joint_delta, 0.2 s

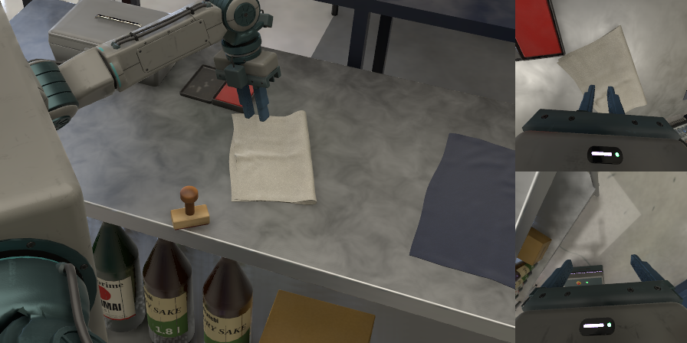R joints 42 0 52 0 -94 0, 725 -239 35, 0 0 -100, 0 -100 0, 110. L joints 20 36 79 47 -94 26, 583 496 70, 13 -21 -97, 51 -83 24, 23. Torso joints 831. Camera 86 -509 975, 33 65 -69, 90 -42 3

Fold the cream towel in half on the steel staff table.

R499500501500499500500 L576456407403452268500
